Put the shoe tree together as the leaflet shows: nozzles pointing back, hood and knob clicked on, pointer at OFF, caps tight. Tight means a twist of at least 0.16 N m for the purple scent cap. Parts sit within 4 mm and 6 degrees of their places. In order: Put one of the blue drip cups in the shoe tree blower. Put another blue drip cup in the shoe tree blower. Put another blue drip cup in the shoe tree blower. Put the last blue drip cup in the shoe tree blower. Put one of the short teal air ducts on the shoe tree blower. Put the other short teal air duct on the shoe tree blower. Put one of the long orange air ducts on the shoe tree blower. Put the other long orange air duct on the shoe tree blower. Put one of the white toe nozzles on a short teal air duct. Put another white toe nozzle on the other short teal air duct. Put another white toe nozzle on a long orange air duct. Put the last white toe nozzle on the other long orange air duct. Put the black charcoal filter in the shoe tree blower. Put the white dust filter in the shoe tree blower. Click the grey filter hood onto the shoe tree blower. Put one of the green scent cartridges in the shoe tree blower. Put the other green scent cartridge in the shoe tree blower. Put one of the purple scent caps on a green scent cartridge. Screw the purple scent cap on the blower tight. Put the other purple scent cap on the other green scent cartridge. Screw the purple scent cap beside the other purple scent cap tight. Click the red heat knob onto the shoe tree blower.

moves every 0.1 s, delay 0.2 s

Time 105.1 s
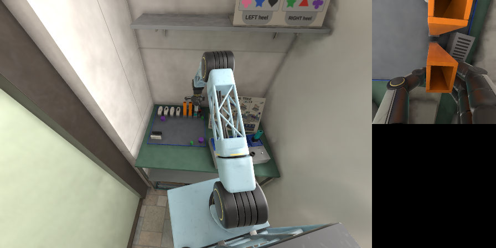C551 R525716467501600505505495600019t500478676i530528678m500521679r470528678e533569378

Rt500505499m500489497
Rt500506498m500487496
Rt500508497m500487495
Rt500510496
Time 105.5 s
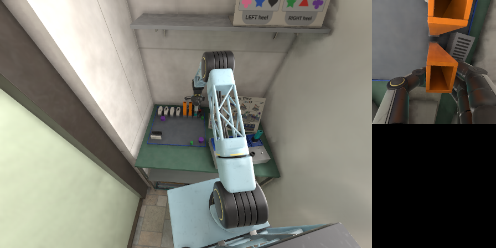C551 R525716467501600505505495600017t500477677i530528678m500518679r470528678e533569378

Rt500511496
hold
hold
R500489501
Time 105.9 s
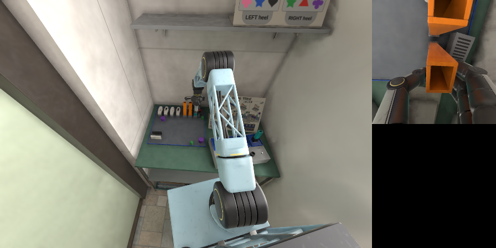C551 R525716467501600505505495600017t500478676i530528678m500518679r470528678e533569378

R502478500
R507465492
R514461479
R523469462499499500500
R530484449499498500500
